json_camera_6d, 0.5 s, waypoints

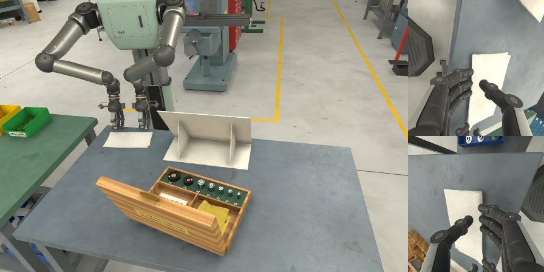R -495 -54 1565, 4 98 17, 8 -17 98, 10, tips 0 -14 145, 23 13 147, 0 13 146, -23 13 147. L -342 -56 1552, 3 98 17, -8 17 -98, 11, tips 0 15 145, 23 -14 146, 0 -14 146, -23 -13 147. Base. Camera 919, -7 -79 -61
{"right": {"position": [-0.495, -0.054, 1.565], "rotation": [-0.996, 0.022, 0.081, 0.076, -0.175, 0.982], "gripper": 0.010, "thumb": [0.000, -0.014, 0.145], "index": [0.023, 0.013, 0.147], "middle": [0.000, 0.013, 0.146], "ring": [-0.023, 0.013, 0.147]}, "left": {"position": [-0.342, -0.056, 1.552], "rotation": [0.997, -0.020, -0.081, -0.076, 0.173, -0.982], "gripper": 0.011, "thumb": [0.000, 0.015, 0.145], "index": [0.023, -0.014, 0.146], "middle": [0.000, -0.014, 0.146], "ring": [-0.023, -0.013, 0.147]}, "base": [0.000, 0.000, 0.000]}

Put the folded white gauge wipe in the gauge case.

{"right": {"position": [-0.497, -0.102, 1.532], "rotation": [-0.997, 0.014, 0.082, 0.072, -0.363, 0.929], "gripper": 0.018, "thumb": [0.000, -0.019, 0.145], "index": [0.023, 0.017, 0.147], "middle": [0.000, 0.017, 0.146], "ring": [-0.023, 0.017, 0.147]}, "left": {"position": [-0.346, -0.106, 1.520], "rotation": [0.996, -0.025, -0.080, -0.065, 0.368, -0.928], "gripper": 0.022, "thumb": [0.000, 0.021, 0.145], "index": [0.023, -0.020, 0.146], "middle": [0.000, -0.020, 0.146], "ring": [-0.023, -0.019, 0.147]}, "base": [0.000, 0.000, 0.000]}
